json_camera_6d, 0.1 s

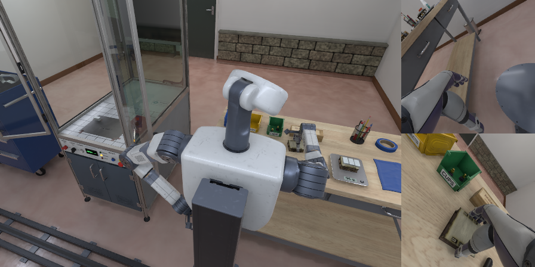R 599 73 1461, 12 80 58, 14 -60 79, 78, tips 15 2 127, 21 95 126, 4 94 126, -13 95 121, -27 94 107. L 14 489 1234, 0 80 60, -98 12 -15, 96, tips 15 12 123, 21 -106 124, 4 -106 125, -13 -107 122, -28 -104 102. Base. Camera 1860, 0 -80 -60
{"right": {"position": [0.599, 0.073, 1.461], "rotation": [-0.983, 0.011, 0.186, 0.143, -0.595, 0.791], "gripper": 0.078, "thumb": [0.015, 0.002, 0.127], "index": [0.021, 0.095, 0.126], "middle": [0.004, 0.094, 0.126], "ring": [-0.013, 0.095, 0.121], "little": [-0.027, 0.094, 0.107]}, "left": {"position": [0.014, 0.489, 1.234], "rotation": [0.193, 0.590, -0.784, -0.981, 0.115, -0.154], "gripper": 0.096, "thumb": [0.015, 0.012, 0.123], "index": [0.021, -0.106, 0.124], "middle": [0.004, -0.106, 0.125], "ring": [-0.013, -0.107, 0.122], "little": [-0.028, -0.104, 0.102]}, "base": [0.000, 0.000, 0.000]}

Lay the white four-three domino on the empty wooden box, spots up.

{"right": {"position": [0.599, 0.074, 1.461], "rotation": [-0.983, 0.011, 0.186, 0.143, -0.595, 0.791], "gripper": 0.061, "thumb": [0.016, 0.037, 0.125], "index": [0.020, 0.071, 0.126], "middle": [0.004, 0.086, 0.126], "ring": [-0.012, 0.088, 0.123], "little": [-0.027, 0.093, 0.107]}, "left": {"position": [0.014, 0.489, 1.234], "rotation": [0.194, 0.590, -0.784, -0.981, 0.115, -0.157], "gripper": 0.096, "thumb": [0.015, 0.012, 0.123], "index": [0.021, -0.106, 0.124], "middle": [0.004, -0.106, 0.125], "ring": [-0.013, -0.107, 0.122], "little": [-0.028, -0.104, 0.102]}, "base": [0.000, 0.000, 0.000]}
